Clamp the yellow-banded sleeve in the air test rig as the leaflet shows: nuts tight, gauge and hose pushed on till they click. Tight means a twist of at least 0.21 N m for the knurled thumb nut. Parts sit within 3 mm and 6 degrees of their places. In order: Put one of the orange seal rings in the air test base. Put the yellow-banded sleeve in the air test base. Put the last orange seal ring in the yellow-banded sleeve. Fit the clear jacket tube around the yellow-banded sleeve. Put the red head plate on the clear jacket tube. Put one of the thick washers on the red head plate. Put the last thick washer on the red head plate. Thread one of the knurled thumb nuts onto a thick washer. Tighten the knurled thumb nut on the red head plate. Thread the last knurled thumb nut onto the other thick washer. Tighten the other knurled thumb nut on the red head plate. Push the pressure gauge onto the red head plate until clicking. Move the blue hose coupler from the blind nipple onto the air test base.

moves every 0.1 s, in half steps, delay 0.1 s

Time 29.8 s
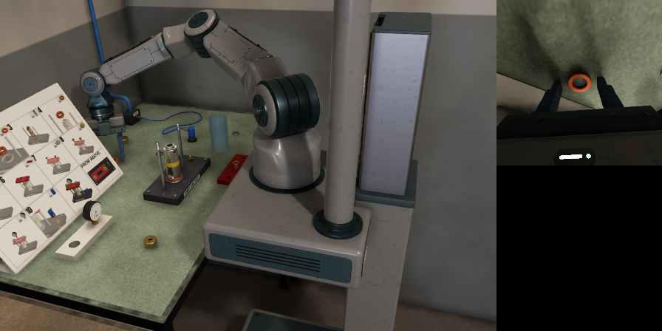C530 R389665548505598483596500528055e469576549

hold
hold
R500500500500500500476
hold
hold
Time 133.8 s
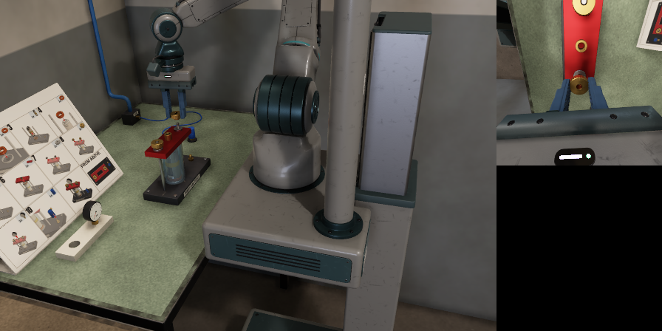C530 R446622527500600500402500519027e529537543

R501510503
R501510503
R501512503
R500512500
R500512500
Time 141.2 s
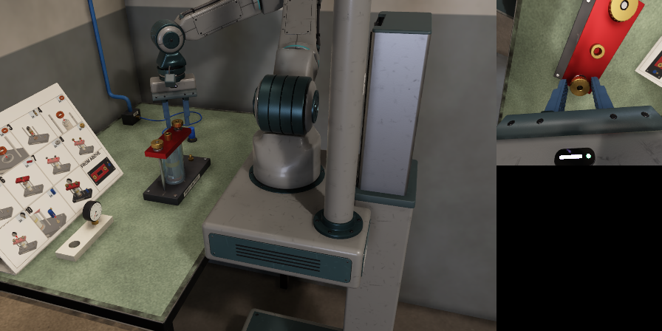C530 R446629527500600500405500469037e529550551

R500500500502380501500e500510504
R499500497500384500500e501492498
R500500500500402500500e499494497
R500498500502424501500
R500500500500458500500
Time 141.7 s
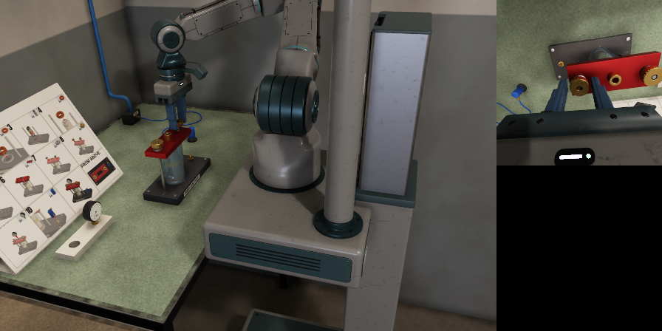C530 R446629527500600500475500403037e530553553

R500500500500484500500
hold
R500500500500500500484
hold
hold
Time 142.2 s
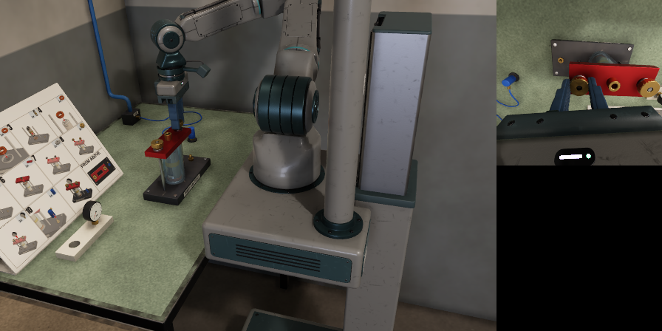C530 R446629527500600500482500402027e530554553

hold
R500500500500506500500
R500500500500530500500
R500500500500558500500
R500500500498586499500
R500500500498604499500e495458479
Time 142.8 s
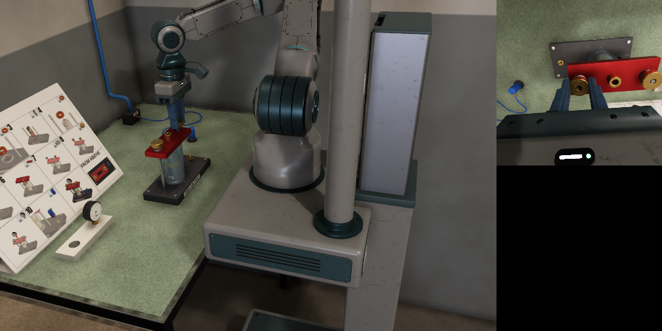C530 R446629527500600500463500407027e530551552

R500500500498612499500
R502500501498614499500
R502500501498614499500e491454475
R502500501498616499500
R502500501498616499500
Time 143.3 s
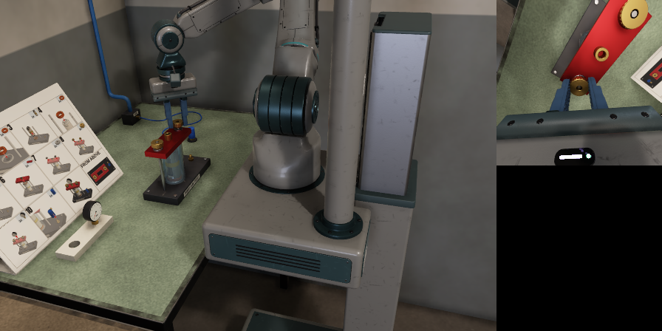C530 R446629527500600500403500476027e528540546

R502500501498614499500
R504502501498614499500
R504502501498614499500
R504502501498616499500
R504502501498616499500
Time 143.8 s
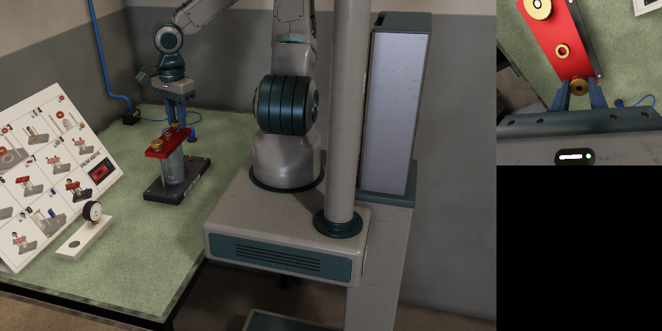C530 R446629527499600500427499568027e523527536

R504502501496614499500
R504502501497614497500
R504502500497614497500
R504502500499616497500
R504502500498616499500
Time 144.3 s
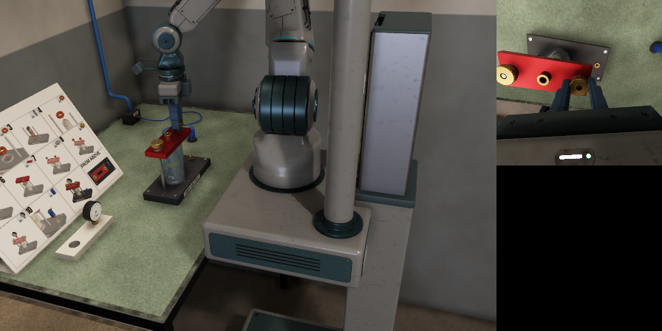C530 R446629527499600500518500598027e516515525

R504502500496614499500
R504502500496614499500
R504502500496614499500
R504502500498614499500
R504502501498614499500
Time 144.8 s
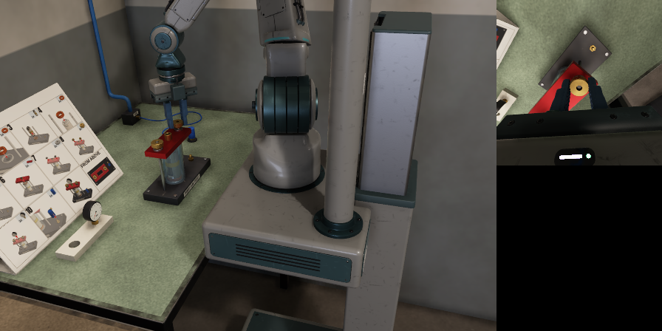C530 R446629527500600500592500539027e508508514

R504502501498616499500e489494485
R504502501498616499500e498500495
R502502501497614501500e501502503
R502502501497614501500e501500503
R502502501497614501500
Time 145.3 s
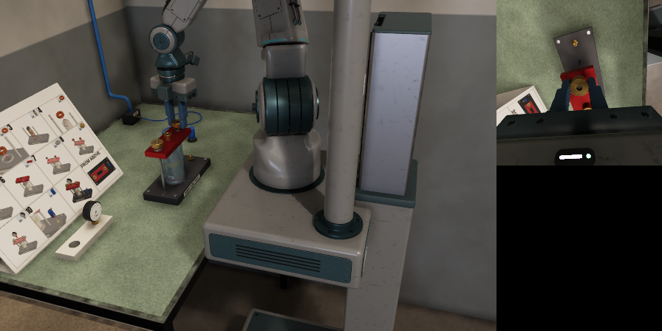C530 R446629527500600501582500443027e505506509

R502502501498610499500
R502502501498596499500
R501502503498574499500
R501502503498542499500
hold
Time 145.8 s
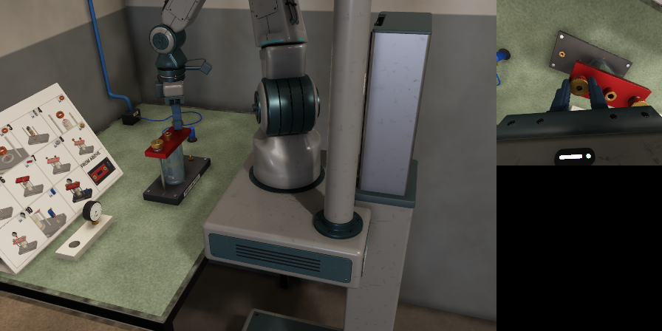C530 R446629527500600500510500401027e502505505

hold
R500500500500500500500
hold
hold
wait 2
R499500502500500500514
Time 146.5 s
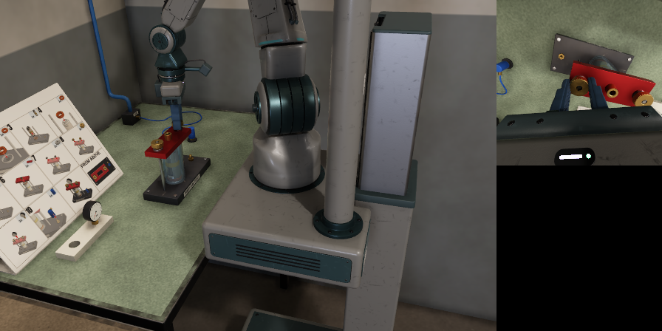C530 R446629527500600500503500400027e501505505

R499500502500500500510
hold
hold
R503500499500486500500
R503500499500460500500
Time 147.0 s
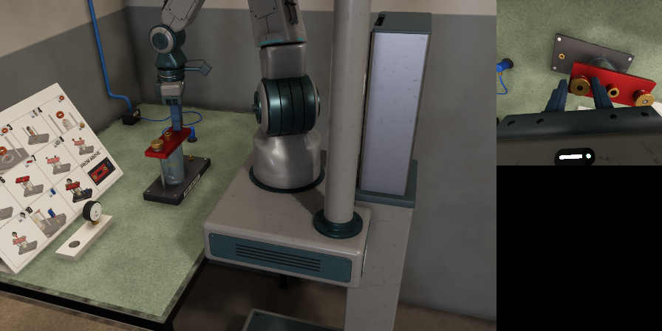C530 R446629527500600500503500400037e501505505

R503502499500430500500
R500502500500404500500
R500500500501388498500
R500500500502380501500e525514534
R501500498502380501500
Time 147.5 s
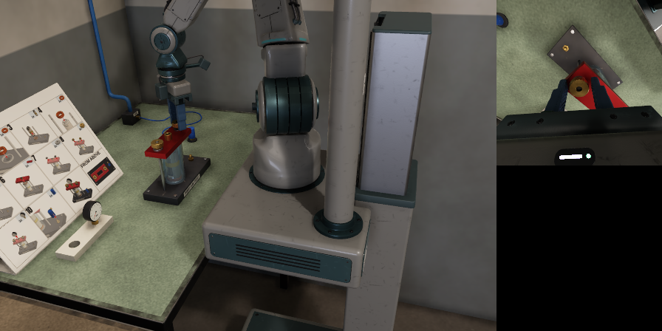C530 R446629527500600500562500421037e505507510

R501500498500380500500
R500500500500382500500
R500500500500382500500
R498500499502380501500
R498500499502380501500
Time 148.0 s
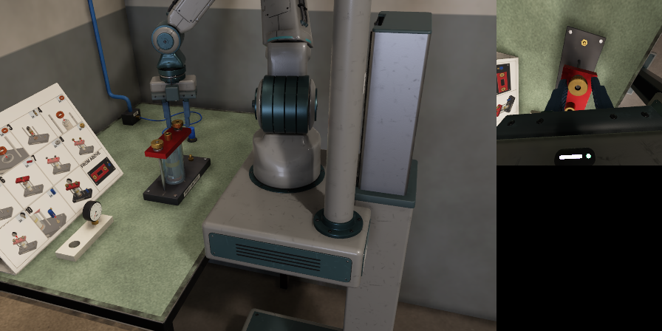C530 R446629527500600500599500514037e513513521

R500500500502380501500
R500500500500382500500
R501500498500382500500
R500500500502380501500
R500500500502380501500
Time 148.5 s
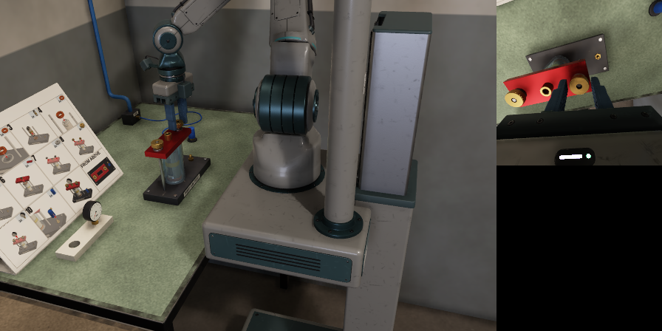C530 R446629527500600500538500592037e522524534

R501500498502380501500
R499502497502382501500
R500502500502380501500e517558539
R500500500502380501500
R500500500502380501500
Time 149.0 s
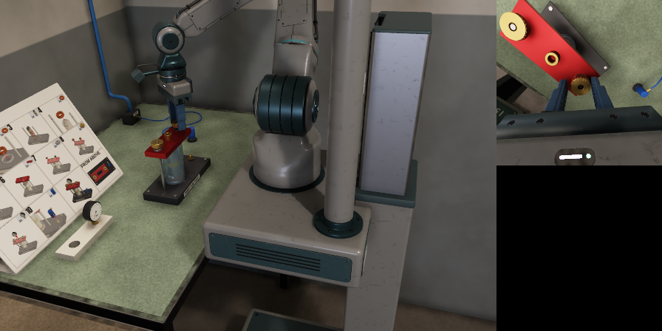C530 R446629527500600500439500580037e527537544

R500500500502382501500e511550528
R500500500502382501500
R500500500502380501500e505552526
R501500498502380501500
R498500499502388501500
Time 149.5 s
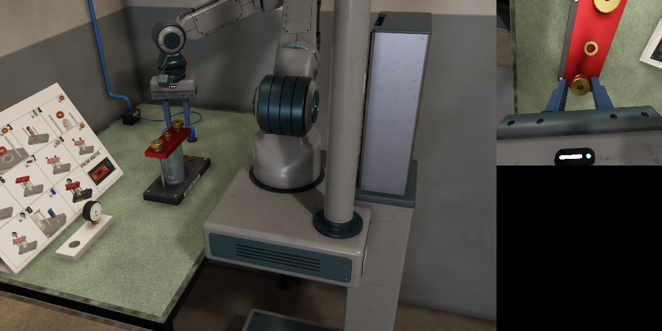C530 R446629527500600500401500488037e530550551

R500500500502406501500e497506501
R500500500500434500500
R500500500500466500500
R500500500500490500500
hold
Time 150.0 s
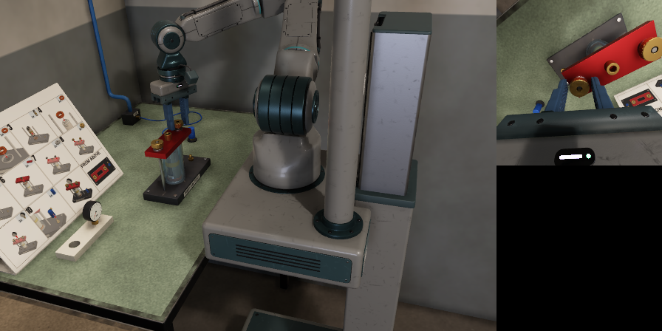C530 R446629527500600500432500427037e530554553

R501500498500502500484
hold
R500500500500500500500
hold
R500500500500512500500
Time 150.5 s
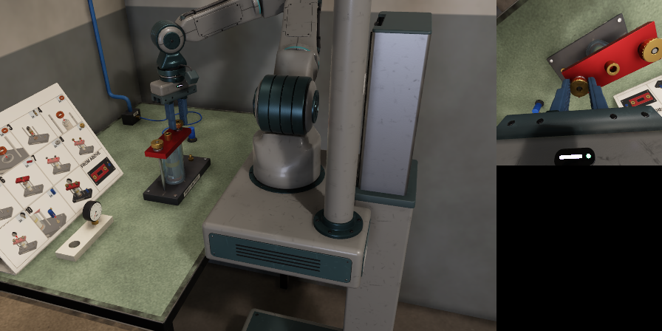C530 R446629527500600500432500427027e530553553

R500500500500536500500
R500500500500566500500
R500500500498592499500
R500500500498606499500
R501500503498612499500e492454476
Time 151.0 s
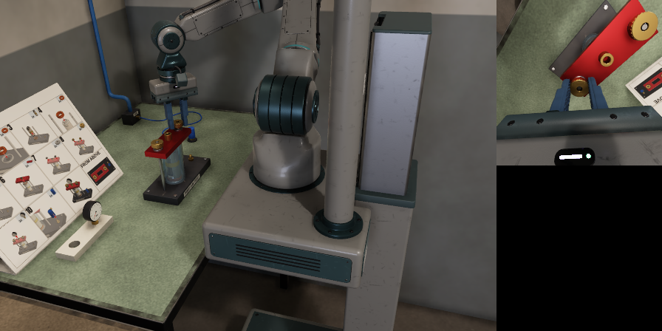C530 R446629527500600500409500459027e529548550

R501500503498612499500
R504500501498614499500
R504500501498614499500
R504500501498614499500e487454467
R506500502498614499500
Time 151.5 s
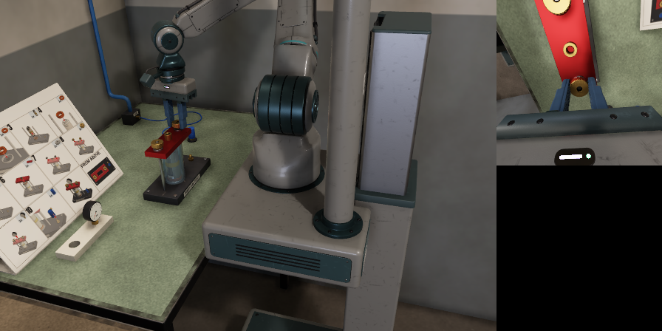C530 R446629527499600500415499553027e526535543

R506500500497614497500
R506502500497614497500
R506502500497614497500
R507502498497614497500
R507502498497614497500
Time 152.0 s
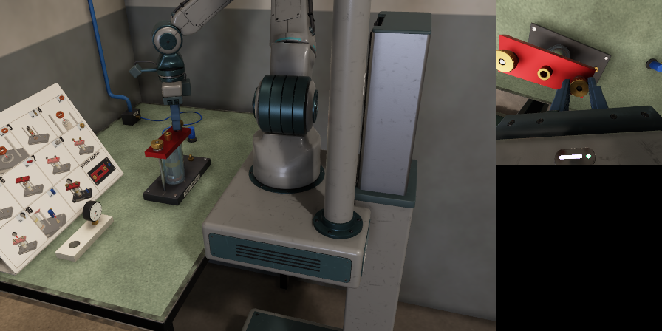C530 R445629527499600501497499600027e521523533

R507502498497612497500
R508502497496612499500
R508502497496614499500
R508502497496614499500
R506502496496614499500
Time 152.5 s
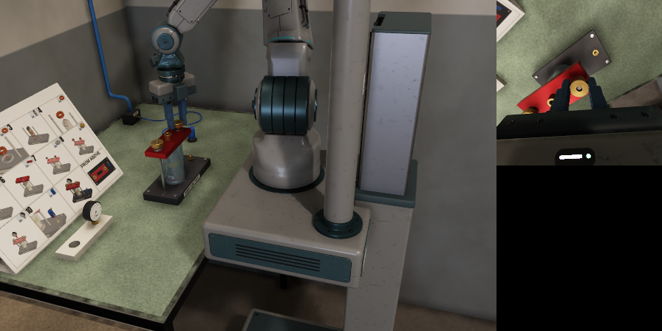C530 R446629528499600501581500559027e513513521

R506502496496614499500
R506502496496614499500
R504502495496612499500
R503502497498612499500e483490478
R503502497498614499500e494496493
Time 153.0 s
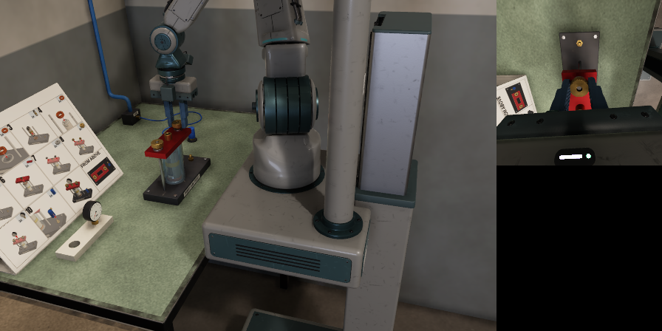C530 R446629528500600501594501465027e506507511

R501502496497614501500
R501502498497612501500
R501502498497604501500
R500502500498588499500
R500500500498562499500
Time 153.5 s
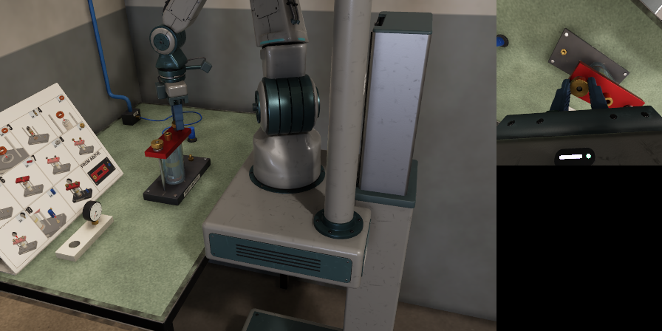C530 R446629527500600501525501403027e502505506

R500500500498532499500
hold
hold
R499500502500500500515
R499500502500500500510
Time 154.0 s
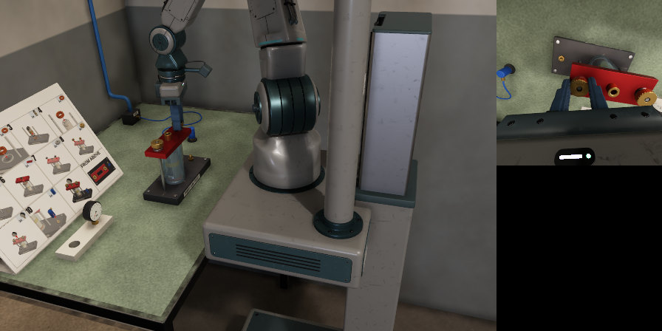C530 R446629527500600501496501400027e501504504

hold
hold
R501500498498496499500
R501500498498474499500
R500500500500446500500
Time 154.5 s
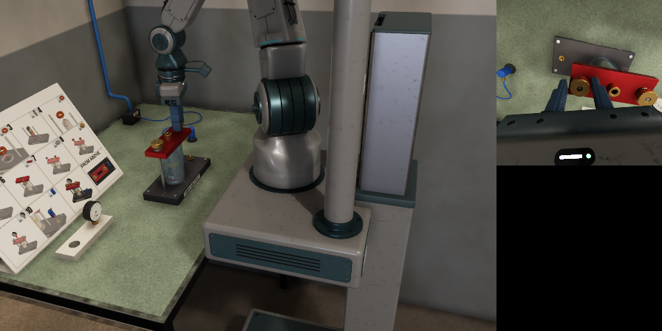C530 R446629527500600500497500400037e501505505

R500500500502416501500
R501502498500396500500
R501502498500384500500
R500500500500380500500
R500500500500380500500
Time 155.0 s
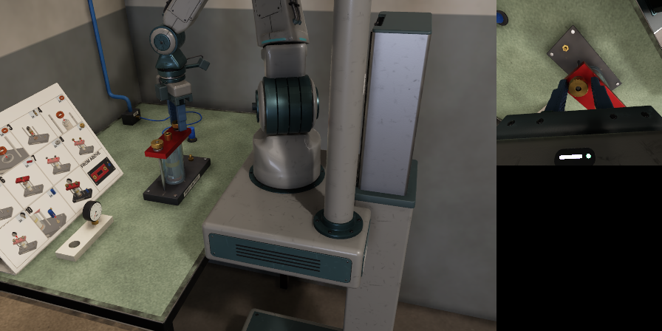C530 R446629527500600500564500423037e506507511

R498500499500380500500
R498500499500382500500
R500500500502382501500
R501500498502380501500e533532543
R501500498500380500500
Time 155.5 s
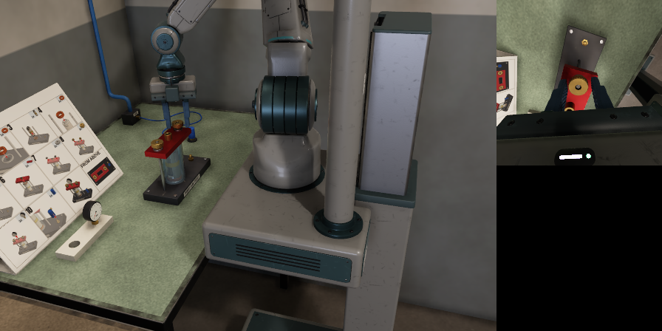C530 R446629527500600500599500516037e514514522

R501500498500380500500
R500500500500382500500
R500500500502382501500
R498500499502380501500
R500500500502380501500
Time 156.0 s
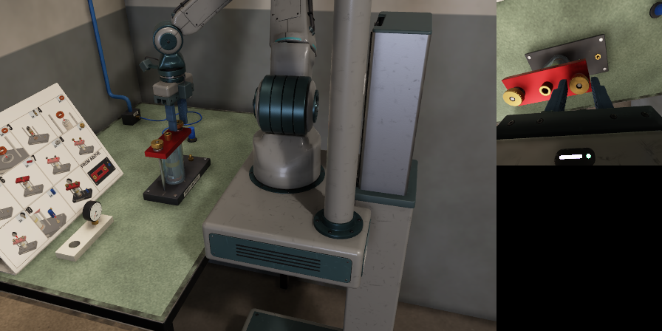C530 R446629527500600500536500593037e522524534

R500500500500380500500
R500500500500380500500
R500502500502382501500e517556539
R500502500502382501500
R501500498502380501500
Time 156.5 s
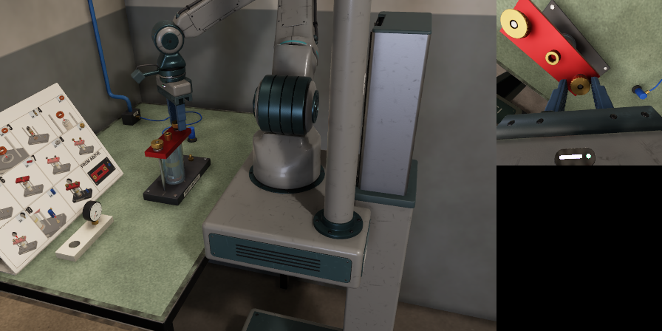C530 R446629527500600500437500578037e527538545

R498500499502380501500e511552528
R500500500502380501500
R500500500502380501500
R500500500502382501500e505546521
R501500498502398501500e502526512
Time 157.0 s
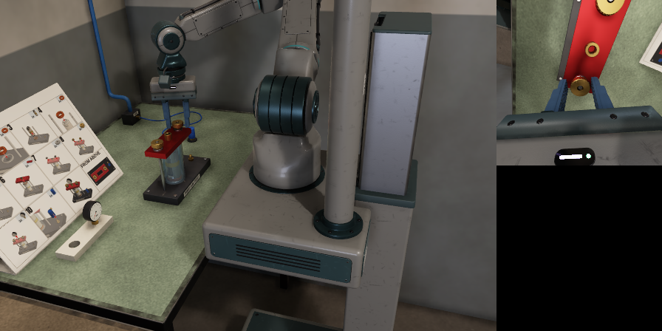C530 R446629527500600500401500485037e529550551

R500500500500418500500e500498500
R500500500500452500500
R500500500500480500500
hold
R500500500500500500484
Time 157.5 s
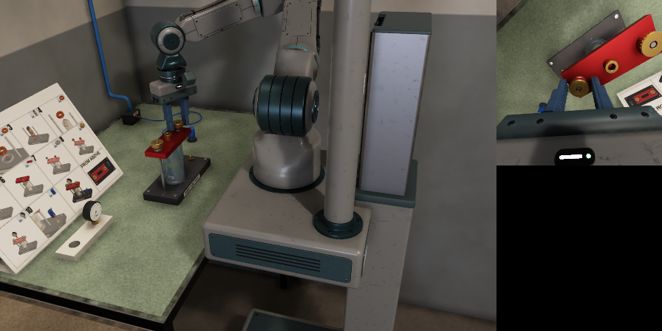C530 R446629527500600500427500432037e530553552

hold
hold
hold
R500500500500504500500
R500500500500526500500
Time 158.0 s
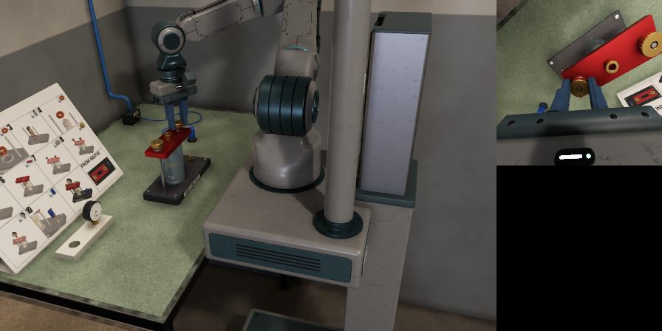C530 R446629527500600500427500432027e529553552

R500500500500552500500
R500500500498584499500
R500500500498606499500e495458479
R502500501498616499500
R502500501498618499500
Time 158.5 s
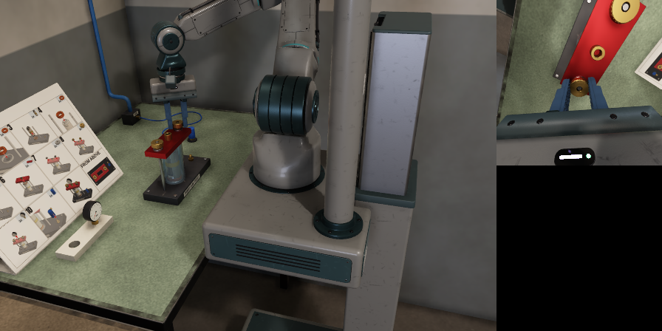C530 R446629527500600500401500488027e529546549

R502500501498620499500e490450470
R504500501498620499500
R504500500498620499500
R506500500496620499500
R506500500497620497500e481450462
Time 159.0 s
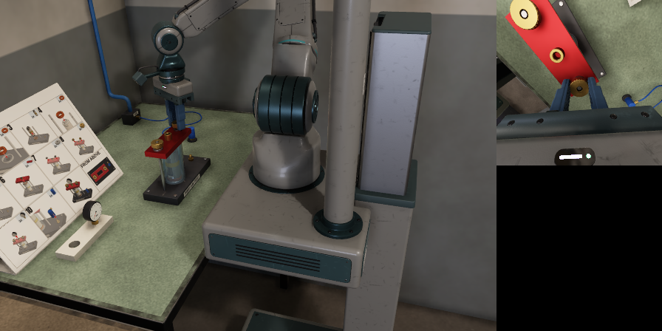C530 R445629527499600501439499579027e525533541

R507500498497618497500
R507500498497618497500
R507500498497620497500
R508500497497620497500
R508500497496620499500
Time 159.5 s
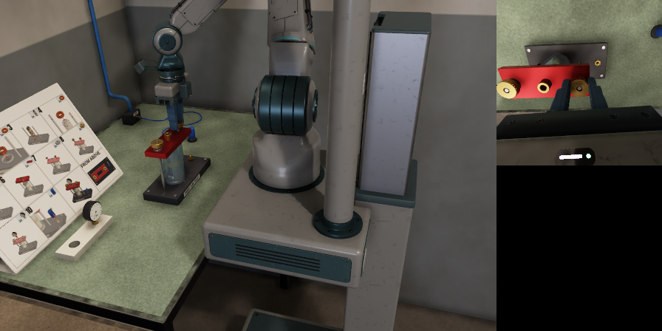C530 R445629528499600501546499589027e517518528

R508500497496620499500
R506502496496620499500
R506502496496618499500
R506502496496618499500
R506502496496620500500
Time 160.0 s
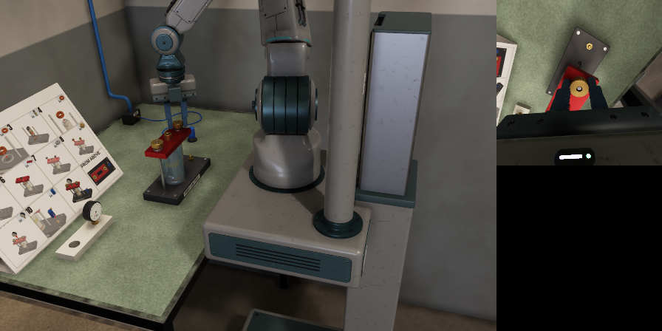C530 R446629528500600501599500516027e510511518

R504502495496620500500
R504500495496620500500e479488472
R501500496498618499500e490494487
R501500496498618499500
R501500496498618499500
